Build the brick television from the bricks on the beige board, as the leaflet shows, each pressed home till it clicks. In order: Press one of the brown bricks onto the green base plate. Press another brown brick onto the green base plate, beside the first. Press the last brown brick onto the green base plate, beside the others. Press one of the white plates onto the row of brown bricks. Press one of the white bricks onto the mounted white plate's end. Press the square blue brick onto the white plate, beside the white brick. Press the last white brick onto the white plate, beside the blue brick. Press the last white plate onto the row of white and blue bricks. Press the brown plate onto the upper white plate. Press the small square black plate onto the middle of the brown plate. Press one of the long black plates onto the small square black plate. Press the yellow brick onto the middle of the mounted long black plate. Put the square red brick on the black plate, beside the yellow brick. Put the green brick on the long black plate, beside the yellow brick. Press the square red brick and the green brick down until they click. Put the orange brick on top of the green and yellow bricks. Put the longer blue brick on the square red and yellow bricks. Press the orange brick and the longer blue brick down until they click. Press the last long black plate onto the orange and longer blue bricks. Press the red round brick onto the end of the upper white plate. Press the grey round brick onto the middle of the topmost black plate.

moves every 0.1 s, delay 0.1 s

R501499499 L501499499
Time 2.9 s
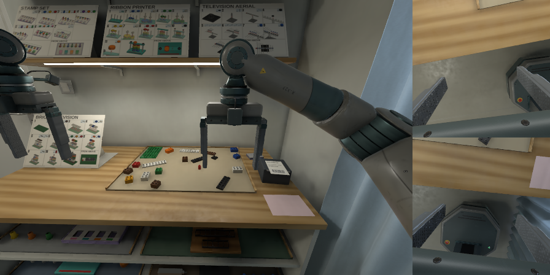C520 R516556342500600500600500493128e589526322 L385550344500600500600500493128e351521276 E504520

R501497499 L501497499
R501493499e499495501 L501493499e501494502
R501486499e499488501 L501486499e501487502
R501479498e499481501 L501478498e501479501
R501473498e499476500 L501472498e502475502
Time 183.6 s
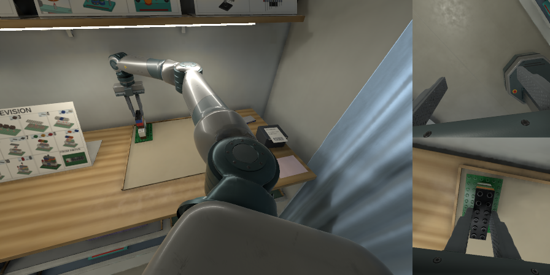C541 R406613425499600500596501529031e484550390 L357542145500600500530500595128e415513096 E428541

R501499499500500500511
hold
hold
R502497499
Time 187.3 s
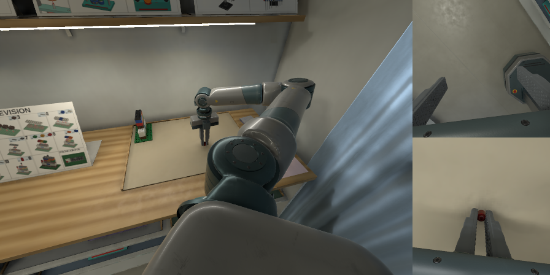C541 R497641396500600500596500529014e577558373 L357542145500600500530500595128e414513096 E428541

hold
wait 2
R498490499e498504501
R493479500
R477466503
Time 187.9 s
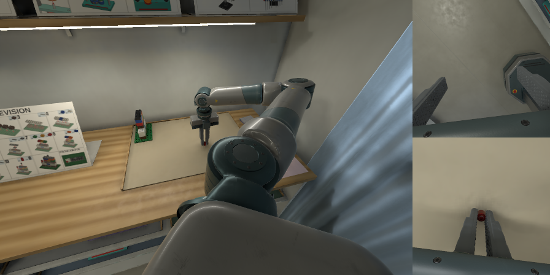C541 R496638396500600500596500529014e577559373 L357541145500600500530500595128e414513096 E428541

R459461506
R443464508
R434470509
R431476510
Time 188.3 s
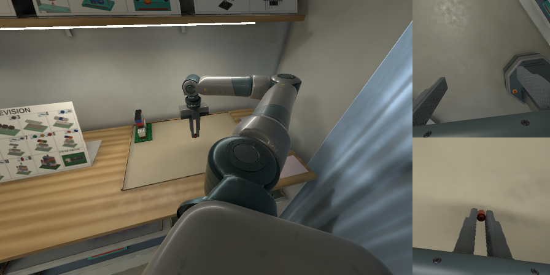C541 R482627398500600500596500529015e568557379 L357541145500600500530500595128e414512096 E428541

R430480510
R430483510
R430486509
R429488510
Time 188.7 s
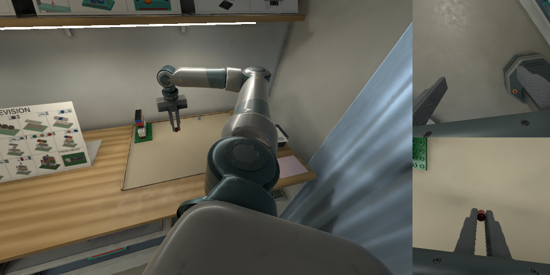C541 R457620402500600499596500529014e545555389 L357541145500600500530500595128e415512096 E428541

R428491510e427491511 Le499500501
R428494510
R429496510
R438500509
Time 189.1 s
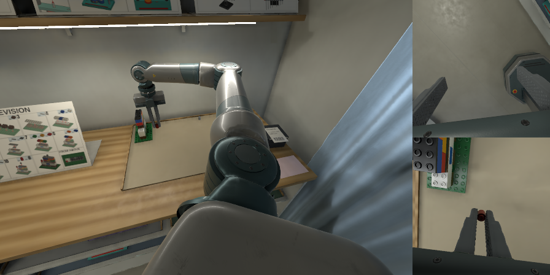C541 R432617405500600499596500529014e520552394 L357541145500600500530500595128e415512095 E428541

R449505508
R464508506
R477509504
R488508502
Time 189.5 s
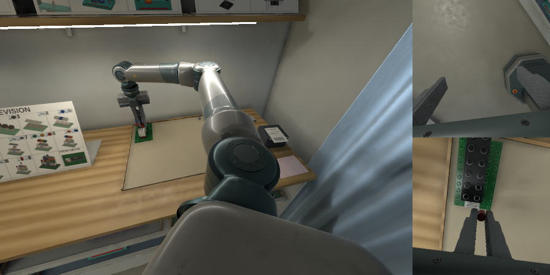C541 R414620408500600500596500529014e498551393 L358541145500600500530500595128e415512095 E428541

R495506501
hold
hold
R501500500
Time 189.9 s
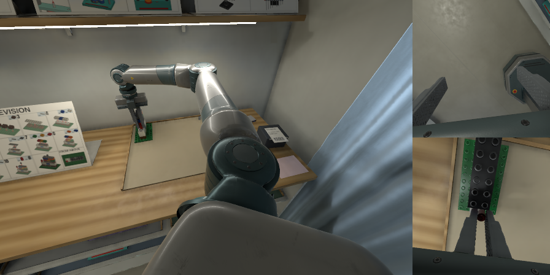C541 R413621408500600500596500529014e497552393 L358541145500600500530500595128e415512095 E428541

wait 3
R501503499
R501507499
R501508499
R501506499
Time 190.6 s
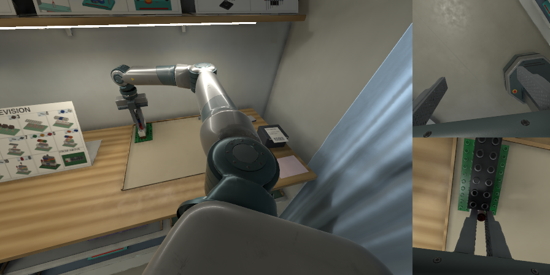C541 R413623408500600500596500529014e497553393 L357541145500600500530500595128e415512095 E428541

R501504499
R501504499
R502504500
R502505500
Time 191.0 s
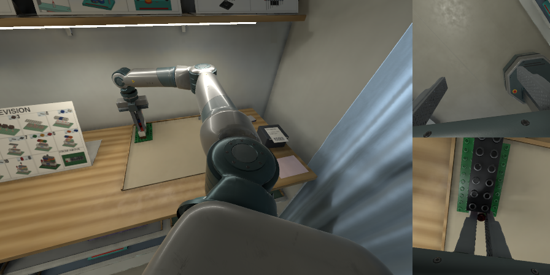C541 R413625408500600500596500529014e497553393 L357541145500600500530500595128e415512095 E428541

R502505500
hold
hold
R502501500
R501500499500500500514
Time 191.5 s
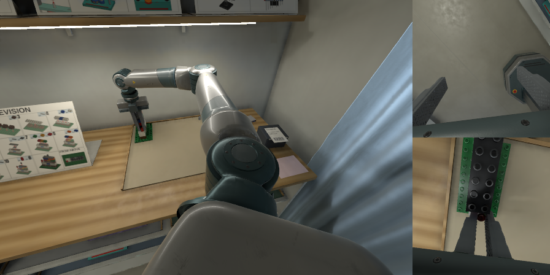C541 R413626408499600500596501529014e497553393 L357541145500600500530500595128e415513096 E428541

R501499499500500500511
hold
R501498500
R501497500
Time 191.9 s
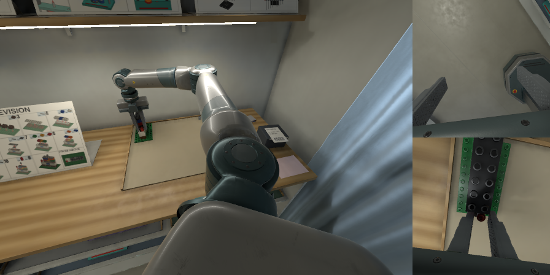C541 R413626408499600500596501529025e497553393 L357541145500600500530500595128e415512095 E428541

R501488500
R502475500
R507457503
R516445508500500500505e508481501
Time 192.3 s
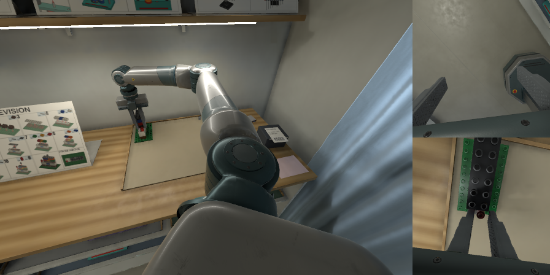C541 R414619408499600500596501529025e498551393 L358541145500600500530500595128e415512095 E428541

R532450518
R547463527
R559481534500500499500
R563491538
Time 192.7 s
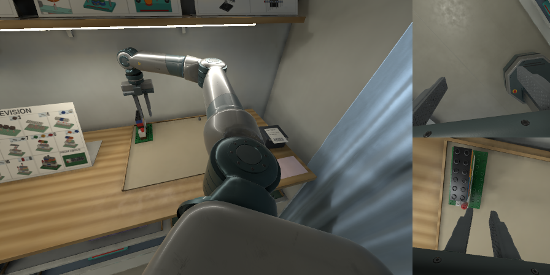C541 R424606415499600500596501529030e505548394 L358542145500600500530500595128e415513095 E428541

R564500539
R564505538500500499503
R564509537
R563513537501500500496
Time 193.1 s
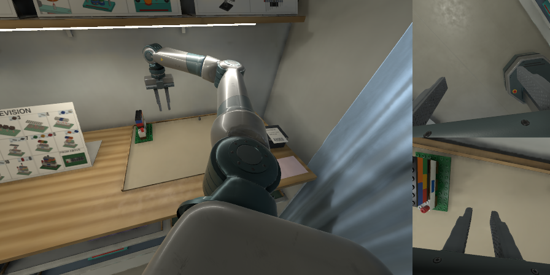C541 R449607430500600500596500529033e525551393 L357542145500600500530500595128e415513095 E428541

R562517537
R561521536
R560526535
R558531534e523509495
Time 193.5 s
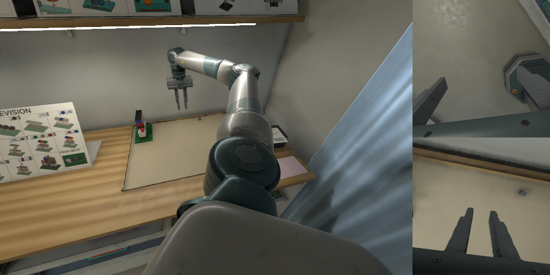C541 R467613441499600500596501529029e535553392 L357542145500600500530500595128e415513095 E428541

R553538532e518509495
R547543528e512508497
R534542519e506504498
R521535511e502503499
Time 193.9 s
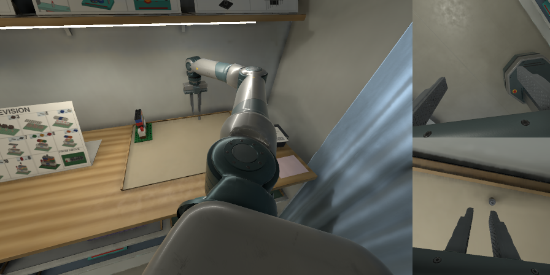C541 R486628453500600500596500529029e543555390 L357541145500600500530500595128e415512095 E428541

R509521504
hold
R501501499
hold
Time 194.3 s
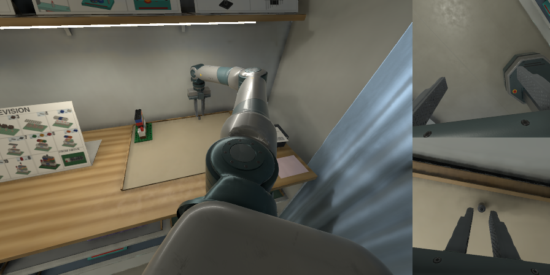C541 R488633455500600500596500529029e543555390 L357541145500600500530500595128e415512096 E428541

hold
R499501502
R498504505
R498509505
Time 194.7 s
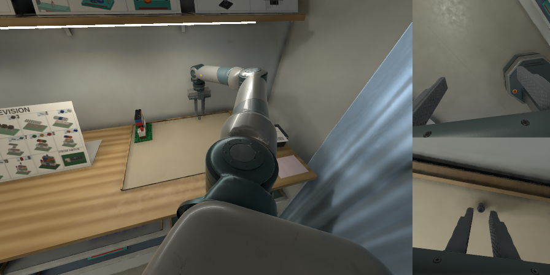C541 R488634455500600500596500529029e543555390 L357541145500600500530500595128e415512096 E428541

R499512503
R500512501500500500500
R501510499
R500506499
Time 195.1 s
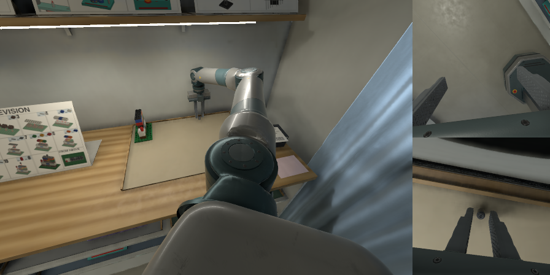C541 R488638456500600500596500529029e540556390 L357541145500600500530500595128e415512095 E428541

R500503499500500500471
R500501499
R501501499
hold
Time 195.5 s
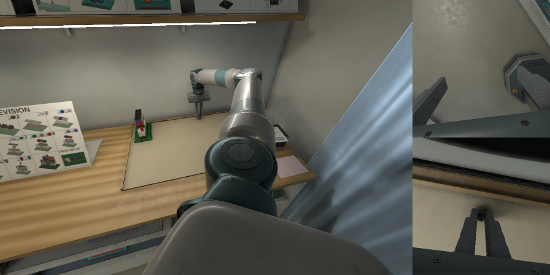C541 R488640456500600500596500529014e539556391 L357541145500600500530500595128e415512096 E428541

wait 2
R498489498
R493476496
R477461489
R460454482
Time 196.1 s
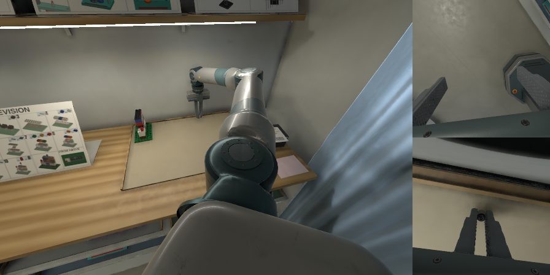C541 R486635456500600500596500529014e540556390 L357541145500600500530500595128e415512095 E428541

R445454476
R437458474e466492507
R433464472e460489507 Le499498501
R432467471
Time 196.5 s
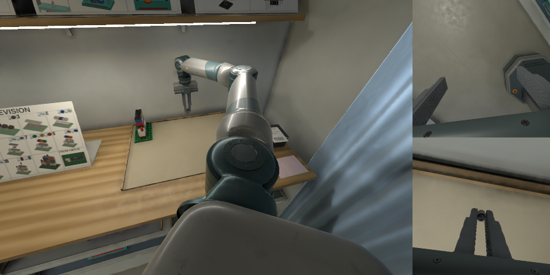C541 R465620447500600500596500529014e530554392 L357541145500600500530500595128e415513095 E428541

R432470471
R431472470
R430476470
R429478470
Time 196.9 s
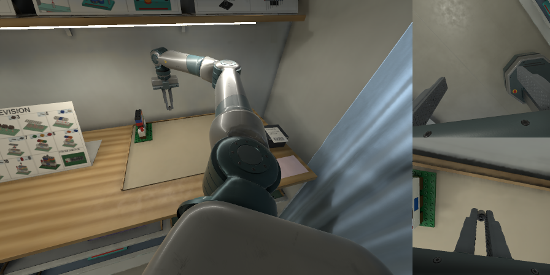C541 R444611438500600500596500529014e518550394 L357541145500600500530500595128e415512095 E428541

R429481470e440487495
R429483470e436485492
R437488473
R447494477
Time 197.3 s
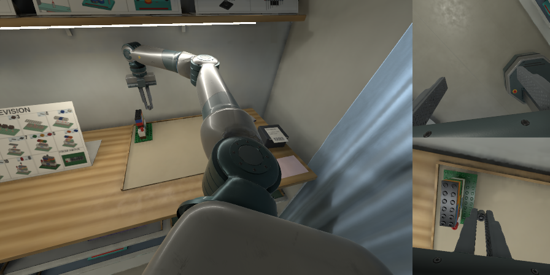C541 R416604427501600500596500529014e493544391 L357541145500600500530500595128e415512095 E428541

R462500484
R475504489
R487506494
R494505497
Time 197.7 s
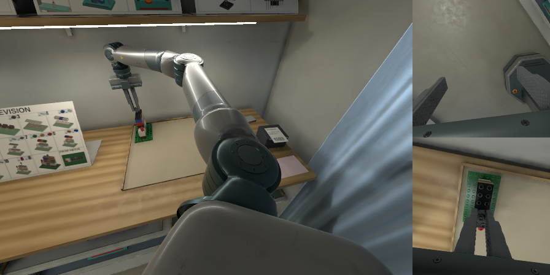C541 R406605423500600500596500529014e484544389 L358541145500600500530500595128e416512095 E428541

R499503499
R500501499
hold
hold
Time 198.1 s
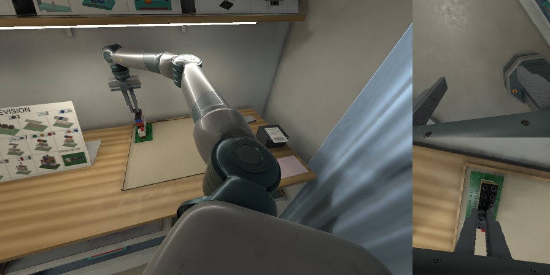C541 R404606422500600500596500529014e483545389 L358541145500600500530500595128e415512095 E428541

hold
R501502500
R502505500
R502505500
R502504499
R501503499
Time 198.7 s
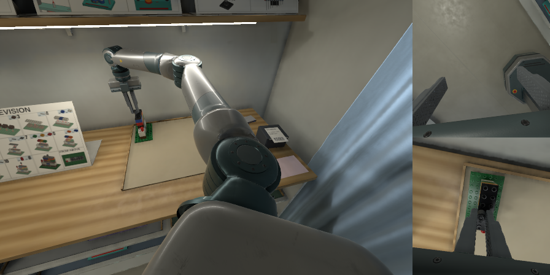C541 R405608422500600500596500529014e483545389 L358541145500600500530500595128e415512095 E428541

R501504499
R501505500
R502505500
R502505500
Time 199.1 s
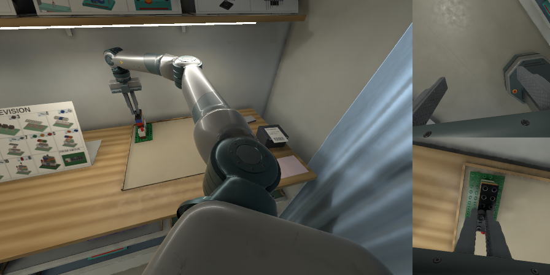C541 R404609422500600500596500529014e483546389 L358541145500600500530500595128e415512095 E428541

hold
R502503500500500499500
hold
hold
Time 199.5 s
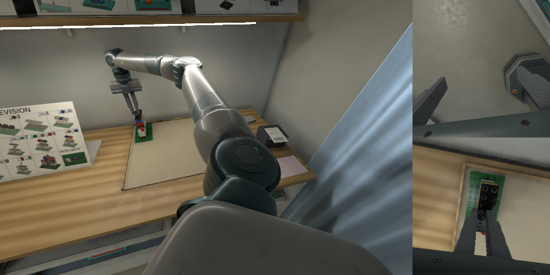C541 R404610422500600500596500529014e483546390 L357541145500600500530500595128e415512096 E428541

R501501500
R501500499500500500514
R501499499500500500511
hold
hold
